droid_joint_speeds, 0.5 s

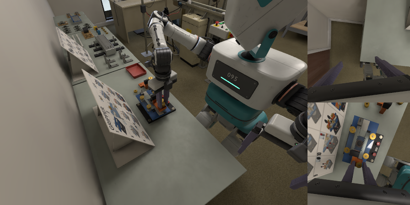R joints 127 36 -111 108 118 -84 147, 409 -148 111, 0 0 -100, -99 -13 0, 29. L joints 136 62 -100 112 -58 110 -113, 346 293 207, 0 0 -100, 23 -97 0, 128. Torso joints 264. Base. Camera 684 266 651, -32 -60 -73, -85 52 -5

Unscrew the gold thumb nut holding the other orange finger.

[-0.03, 0.01, 0.04, 0.00, -0.02, -0.02, -0.21, 1.00, 0.00, 0.00, 0.00, 0.00, 0.00, 0.00, 0.00, 0.00, 0.000, 0.000, 0.000, 0.000]
